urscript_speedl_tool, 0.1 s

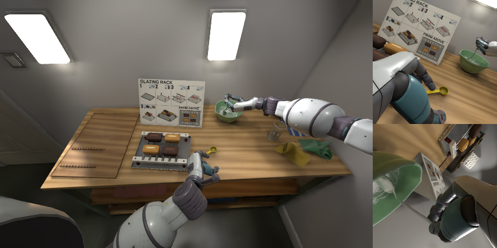R 263 527 715, -41 4 91, -87 28 -41, 0, tips 20 49 152, 32 67 154, 7 65 154. L 113 603 321, 67 64 38, 49 0 -87, 30, tips 21 -23 153, 22 -93 154, 9 -54 93. Base. Camera 726, 0 73 68, 100 0 0

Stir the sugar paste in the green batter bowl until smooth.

speedl(in_tool([0.013, -0.026, -0.070, 0.00, 0.00, 0.00]), a=5) # right
rq_move(255) # right
set_thumb([0.000, 0.000, 0.000]) # right
set_index([0.000, 0.000, 0.000]) # right
set_middle([0.000, 0.000, 0.000]) # right
speedl(in_tool([0.000, 0.000, 0.000, 0.00, 0.00, 0.00]), a=5) # left
rq_move(191) # left
set_thumb([0.000, 0.000, 0.000]) # left
set_index([0.000, 0.000, 0.000]) # left
set_middle([0.000, 0.000, 0.000]) # left
set_base([0.000, 0.000, 0.00])
